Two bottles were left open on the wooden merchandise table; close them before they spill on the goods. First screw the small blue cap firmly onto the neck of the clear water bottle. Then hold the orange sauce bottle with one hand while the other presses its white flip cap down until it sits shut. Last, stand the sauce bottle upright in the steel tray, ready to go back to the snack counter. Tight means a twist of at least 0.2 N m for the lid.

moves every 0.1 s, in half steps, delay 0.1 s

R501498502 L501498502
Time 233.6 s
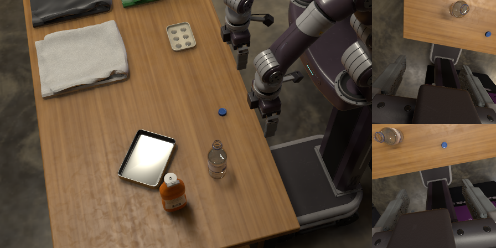C558 R521818505500600500475500597094e559714540 L536812443500600500475500597094e584709461

R501500502 L501502502
R501502502500498500500 L500506500
R502508503500494500500 L499512498498500501500
R500512504500492500496 L498520497
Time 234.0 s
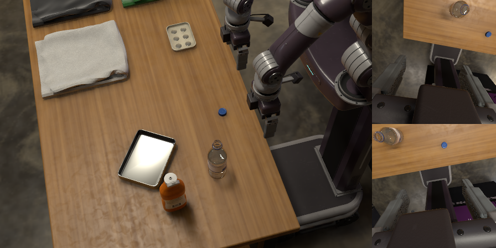C558 R521819505500600500473500596094e559715540 L536814443500600500475500597094e583709461

R500518504500488500500 L498530497498500504500
R499522505500484500500 L494538494499500505500
R500528507500482500500 L493546492499500505500
R499532505498480501496 L492552491497500506500
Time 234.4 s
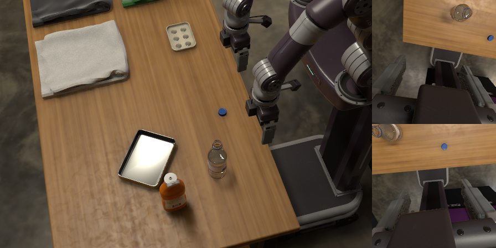C558 R520824506501600500463500593090e556717538 L534822442498600499475501597094e577712458

R497534506498478501500 L491558492495500507500
R498538508500476500500 L491560492496500509500
R496542509501472502500 L491564492496500509500
R496544509501470502496 L491564492495500512500
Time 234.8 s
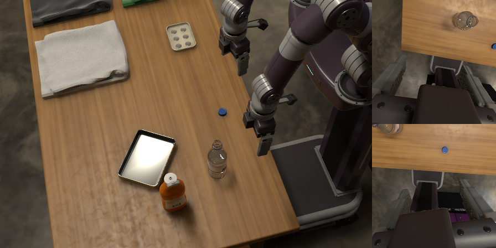C558 R519833508500600500446500584086e552720535 L532836439493600496475502597094e567718454

R498546508500472500500 L489564493496500514500
R499546510498472501500 L490560494496500514500
R496542509498472501500 L490556494495500512500
R498538508500474500500 L494548497495500512500
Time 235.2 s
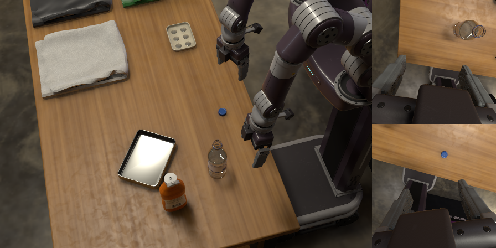C558 R518843509501600500430500571082e546726532 L529850438484599493475502597094e558727450

R498536508500476500500 L496542498496500514500
R498538508498476501496 L496542498496500514500
R498546508499470503500 L495550499497500515500
R496546509501470502500 L495548499496502516500
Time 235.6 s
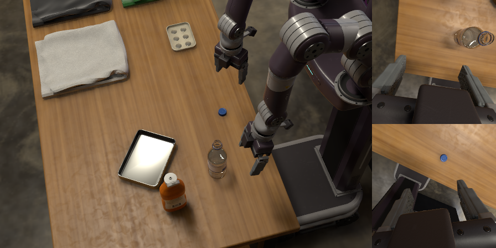C558 R517852511500600500417500555078e541732529 L527860437475596491475502597094e552736446

R500528507500482500500 L498528501e570548529
Re495506499 Le677568578
Le647548565
R504496502 Le601538543
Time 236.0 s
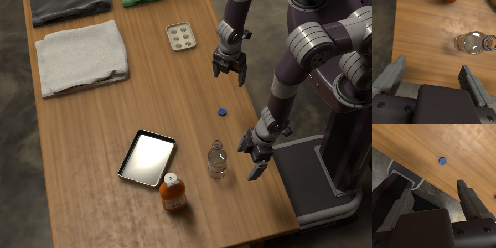C558 R517856511500600500413500549078e539734528 L527863437470595490475503597094e561742450

L501502502e584538537
hold
Le584536537
hold
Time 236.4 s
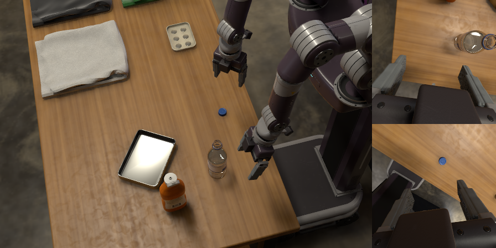C558 R516856511501600500413500549078e539735528 L527864437471595490475503597094e561742450

hold
hold
hold
hold
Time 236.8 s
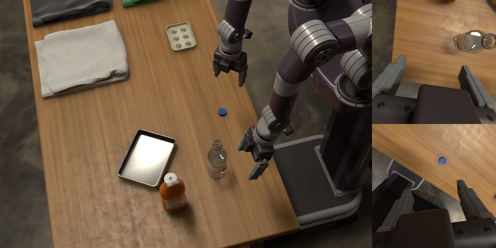C558 R517856511500600500413500549078e539734528 L527864437471595490475503597094e561742450

hold
R504500502500500500497
R503516505500488500497 L501512502500500507500
R498540508500474500500 L497534506500504516500
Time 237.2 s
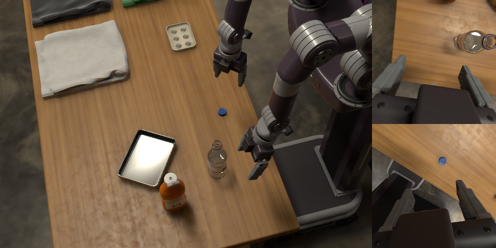C558 R517857511500600500411500546075e538735528 L527865437469595490475502597094e561743449

R494556510500466500500 L494544506497506523500
R492558509498462501497 L491542505496508525500
R494558510498462501500 L496528505498508520500
R497558511499462503500 L500510504
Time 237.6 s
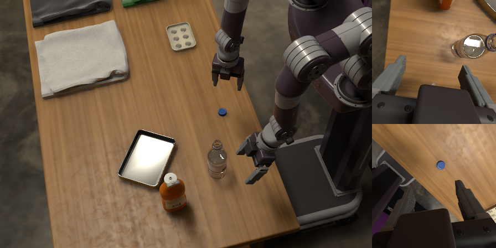C558 R515870513501600500402501520072e531746525 L525874438455589491480500598094e558754446

R499542510499472503500 L502500503500502504500
hold
hold
R501498502
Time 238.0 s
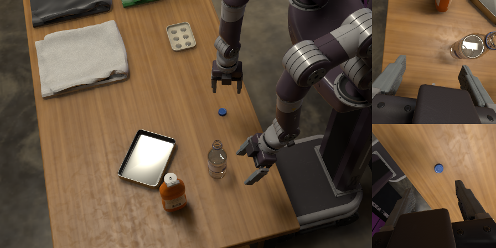C558 R515876514500600500400500508072e529750524 L525874438453588491481500598094e558754445

hold
hold
L503496501
hold
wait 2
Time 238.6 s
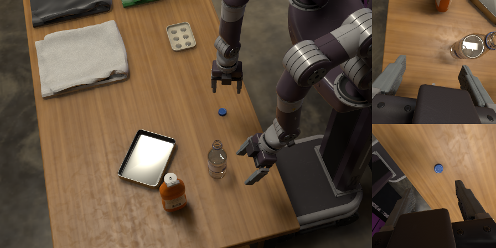C558 R515876514500600500400500508072e529750524 L525874438453588491481500598094e558754445

R501502502500498500500 L500502504498500501500
R501506502500494500500 L500504504498502504500
R500514504500490500500 L499510505498504508500
R500520504500488500496 L498514508498506513500
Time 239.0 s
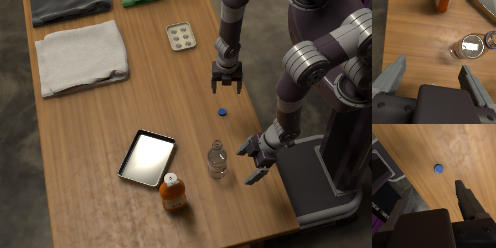C558 R515877515500600500400500504072e528752524 L525875438450586491483500598094e557756445

R499526505500484500500 L497518511498508517500
R499530505500482500500 L495522512498510520500
R497536506500478500500 L495526515498514520500
R498540508500476500497 L494526517497516523500
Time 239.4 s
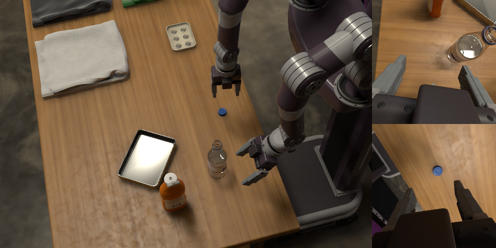C558 R514884516501600500400501490068e525758523 L523880441439579494490500600094e557766443

R497542506499476503500 L493526520497516523500
R497542506499474503500 L492526523499518522500
R496542509500472500500 L492526526501522522500
R496542509500474500496 L490524527501524522500
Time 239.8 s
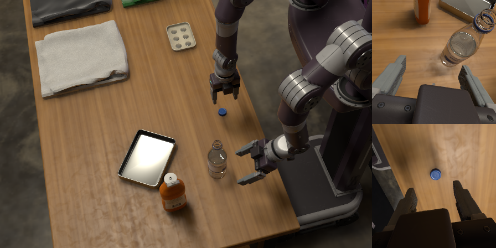C558 R513894517500600501404501471065e522767523 L521886445427568502504501600094e557779439

R497542506498476501500 L488522528502524520500
R497540506498476501500 L487518526504524519500
R497536506498478501500 L489516525505524516500
R498532508500480500497 L491516524504524514500
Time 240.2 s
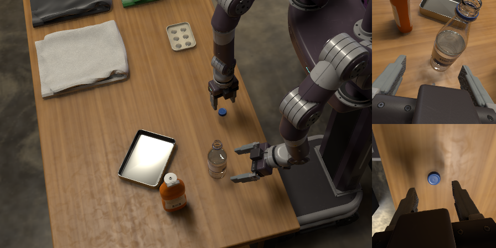C558 R512903518500600500411500454061e519776523 L518891450420558517521500598094e559789435

R497528506501482502500 L490512522503520512500
R498522504501486502500 L492508518503518510500
R500514504500490500500 L496506514501512506500
R499508503498494501500 L498502508500508504500
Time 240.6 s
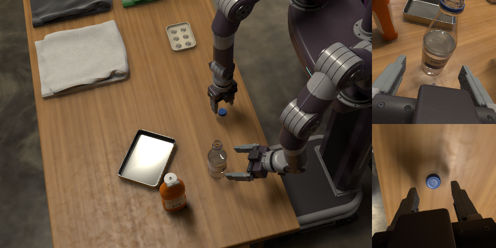C558 R511908519500600501417501445058e519782524 L516894454419551528533500594094e559795433

L499500505
R501500502500500500497
R503498501500500500497
hold
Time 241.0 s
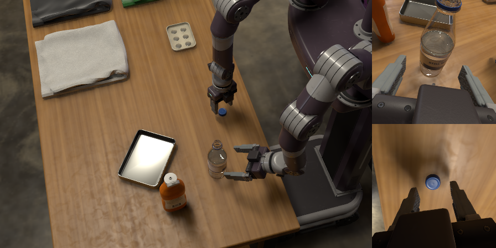C558 R511909519500600500417500444055e519782524 L516894454419550530535500594094e559796433

R501498502
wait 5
R504498502
hold
hold
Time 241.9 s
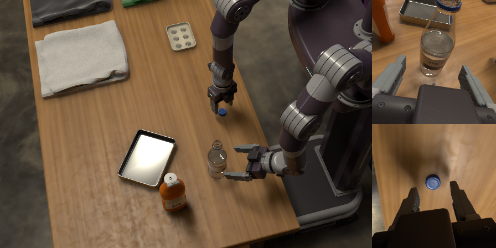C558 R511909519500600500417500444055e519782524 L516894454419551530535500594094e559796433

hold
R502500503 L498500504
R502502503 L494502506
R501506502 L488506507
R503510501 L483510507
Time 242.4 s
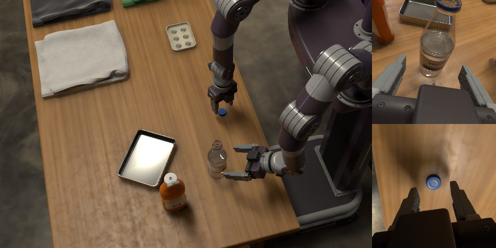C558 R511909520500600500417500444055e519783524 L515894455419550530535500594094e558797434

R503514501 L480512509
R504516502 L477514511
R501516502 L475514512
R501516502 L473516513500500500496
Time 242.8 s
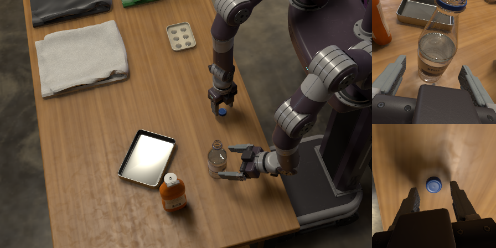C558 R512913519500600500417500444055e519786524 L510898457419550530535500594094e555800438

R501516502 L474516511
R501514502 L475514512500500500492
R502512503 L478512510
R501510502 L482510508500500500496
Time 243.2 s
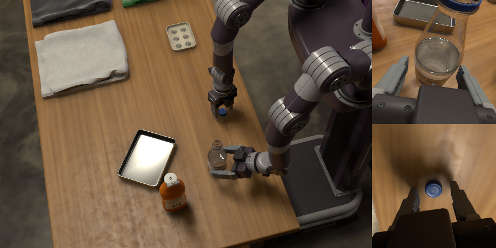C558 R512916520500600500417500444055e519790524 L504901459419550530535500594086e552804442

R503508501 L488508507
R503506501 L493504504
hold
hold
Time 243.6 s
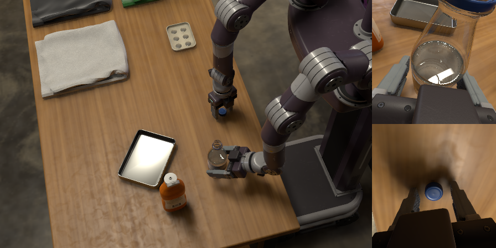C558 R512918520500600500417500444055e519791524 L501903460419550530535500594082e551805443

hold
R503498501500498500496 L501498502500500500496
hold
R501498502500500500496
R501498502
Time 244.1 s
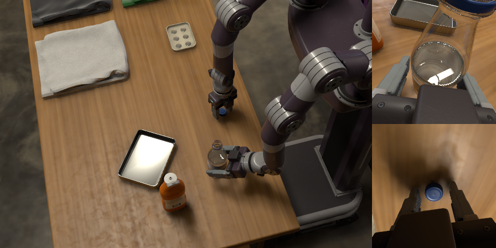C558 R512918519500600500418500443046e519791524 L501903460419550530535500594082e551805443

R503498501500500500496
L501498502500500500496
R501498502501500502496
L501498502500500500496
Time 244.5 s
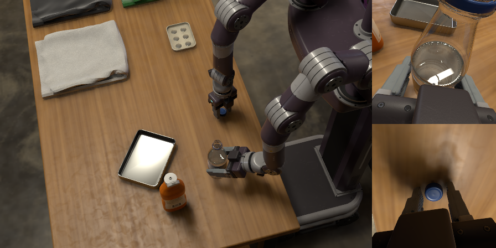C558 R512918519500600500418500443038e520791524 L501903460419550530535500594074e551805443

R503500501500500500496
R504500502 L503498501498500501496
R501498502498500501496
R501498502 L501498502500500500496
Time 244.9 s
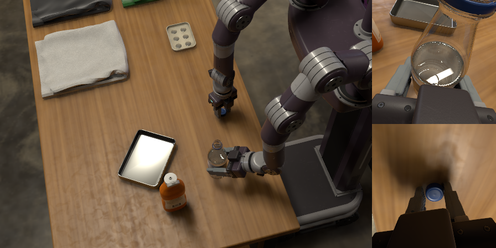C558 R512918519500600501418500443031e520791524 L501903460419550530535500594068e551805443

R501498502500500500496
hold
hold
hold
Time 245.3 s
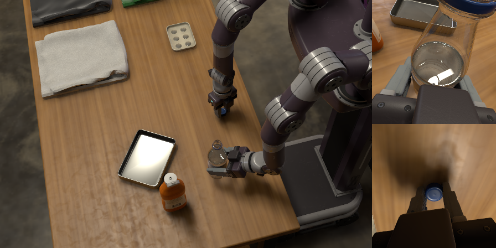C558 R512918519500600500418500443031e520791524 L501903460419550530535500594067e551805443

R503494501
R503488501
R501480502
R501472502
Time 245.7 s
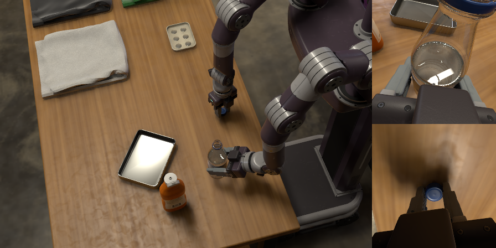C558 R512916519500600500418500443031e520789524 L501903460419550530535500594067e551805443

R502464499
R502458496
R501452495
R500446493500502500500
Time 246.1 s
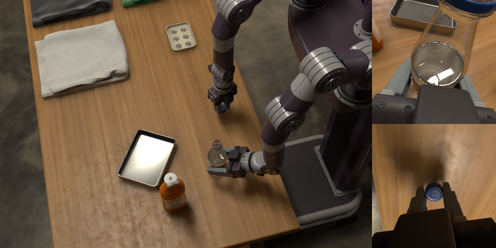C558 R511908518500600500418500443031e520780523 L501903460419550530535500594067e551805443

R501442490
R500440488
R500440484
R500438477
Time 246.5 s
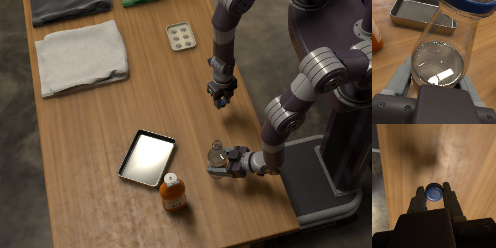C558 R511896516499600500417499444031e520768521 L501903460419550530535500594067e551805443

R501434467
R501434458
R499434447
R498436441
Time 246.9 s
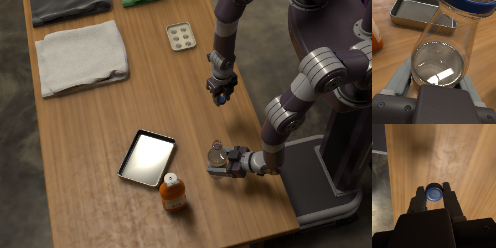C558 R510882508499600500417500444031e526756518 L501903460419550530535500594067e551805443

R496440438
R497444435
R497452435
R495460436
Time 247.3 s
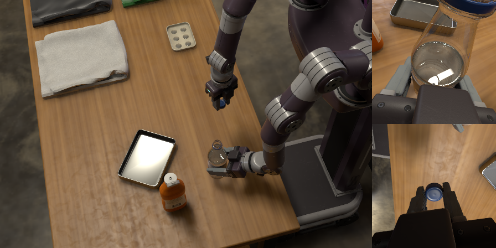C558 R509869494499600500417500444031e532749514 L501903460419550530535500594067e551805443

R493466437
R495468436
R494472434
R494478434
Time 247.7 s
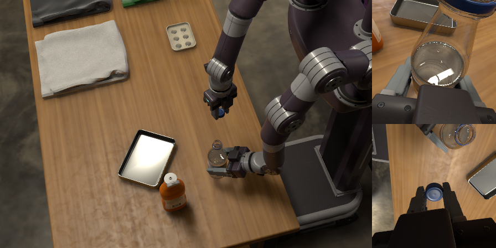C558 R508862479500600501417500444031e536749509 L501903460419550530535500594067e551805443

R495488440
R495496447
R496500454
R497504460
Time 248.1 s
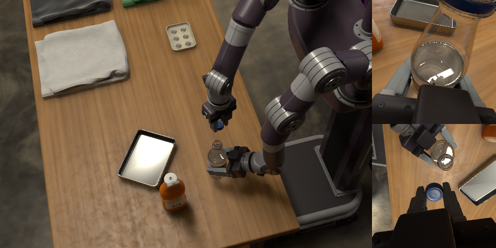C558 R506860466500600501417500444031e537754504 L501903460419551530535500594067e551805443

R497506467
R497506474
R499504482
R499502491
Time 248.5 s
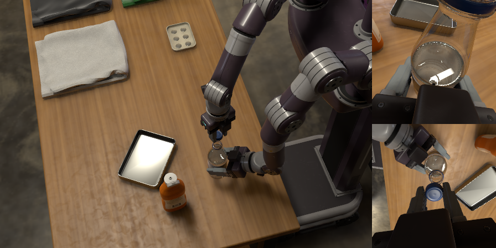C558 R506862459500600501417500444031e537759501 L501903460419551530535500594067e551805443

R501500497
hold
hold
hold
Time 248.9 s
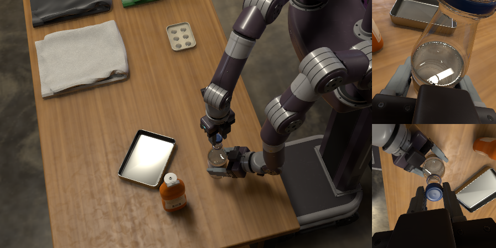C558 R505862458500600500417500444031e537759501 L501903460419550530535500594067e551805443

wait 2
R502502503
R502508503
R500510504
R500510504
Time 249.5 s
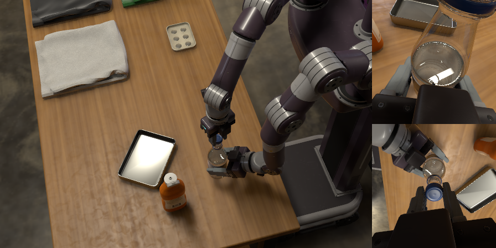C558 R505864458500600500417500444031e537761500 L501903460419550530535500594067e551805443

R500510504
R500510504
R502510503
R502510503
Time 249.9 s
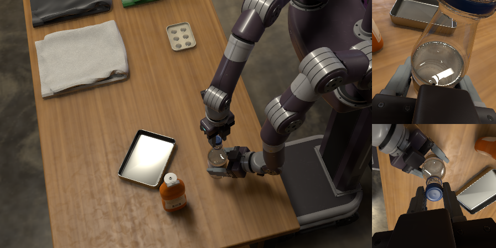C558 R505867459500600500417500444031e536762500 L501903460419550530535500594067e551805443

R502508503
R501506502
R501506502
R502504503
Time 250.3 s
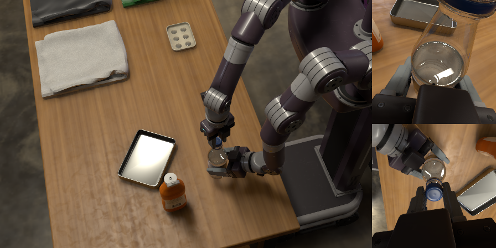C558 R505869459500600500417500444031e536764500 L501903460419550530535500594067e551805443

R502504503
hold
R502502503
hold
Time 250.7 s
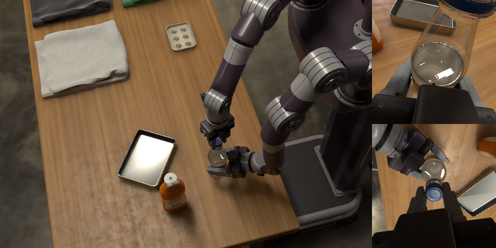C558 R505870459500600500417500444031e536764499 L501903460419550530535500594067e551805443

R502502503
hold
R501502502
R501502502
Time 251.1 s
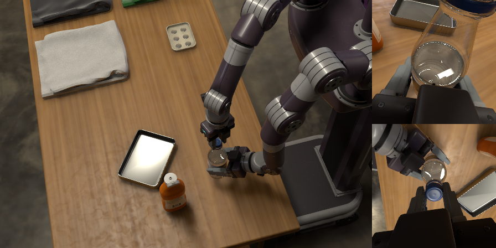C558 R505870459500600500417500444031e536765499 L501903460419550530535500594067e551805443

R501498502
R502498503
hold
hold
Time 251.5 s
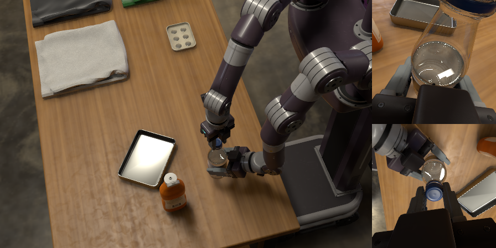C558 R505870459500600500417500444031e536765499 L501903460419550530535500594067e551805443

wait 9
R501498502500502500500
R501498502500514500500
R502498503500526500500
R502498503500530500500
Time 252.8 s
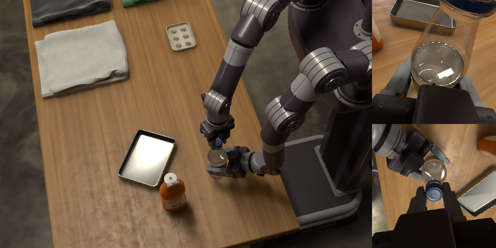C558 R505870459500600500413500450031e536765499 L501903460419550531535500594067e551805443

R502498503500532500500
R501498502500532500500
R501498502500530500500
R502498503500530500500
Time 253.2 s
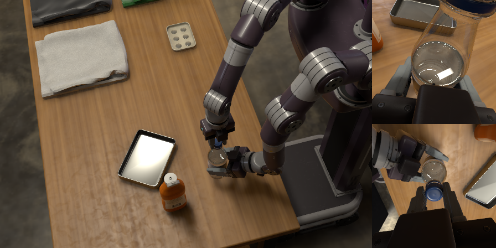C558 R505870459500600500404500472031e536765499 L501903460419550531535500594067e551805443

R502498503498530501500
R502498503500532500500
R501498502500532500500
R501498502500530500500
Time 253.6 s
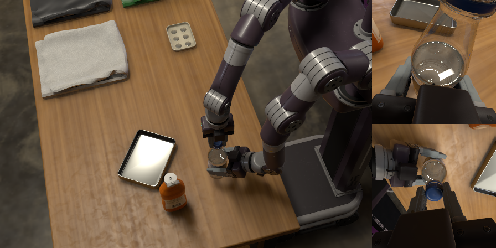C558 R505870459500600500400500495031e536765499 L501903460419550530535500594067e551805443

R502498503500530500500
R502498503500530500500
R502498503500532500500
R502498503500532500500
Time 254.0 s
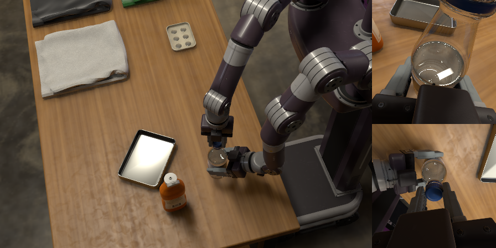C558 R505870459500600500402500517031e536765499 L501903460419550530535500594067e551805443

R502498503500530500500
R502498503500530500500
R501498502500528500500
R501498502500516500500
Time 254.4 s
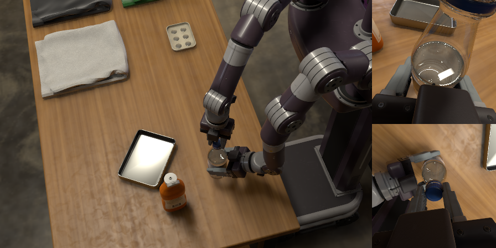C558 R505870459500600500408500539031e536765499 L501903460419550530535500594067e551805443

hold
R502498503
hold
R502498503500508500500
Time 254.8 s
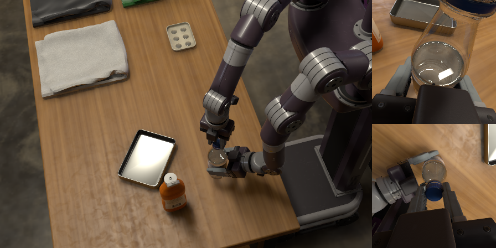C558 R505870459500600500410500543031e536765499 L501903460419550530535500594067e551805443

R502498503500536500500
R501498502500562500500
R501498502500574500500
R502498503500576500500
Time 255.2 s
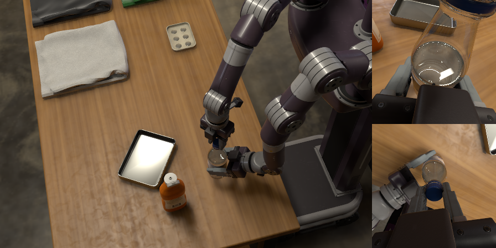C558 R505871458501600500428500569031e535766499 L501903460419550531535500594067e551805443

R502498503500576500500
R502498503500578500500
R499498503500578500500
R500498504500576500500
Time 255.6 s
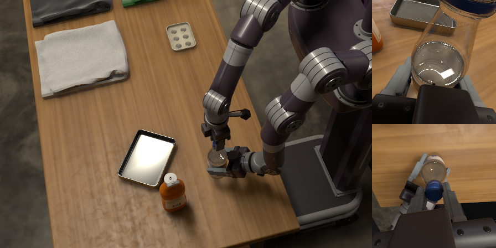C558 R505871458501600500478500597031e535766500 L501903460419550531535500594067e551805443

R502498503500576500500
R502498503501576502500
R502498503501576502500
R502498503500576500500
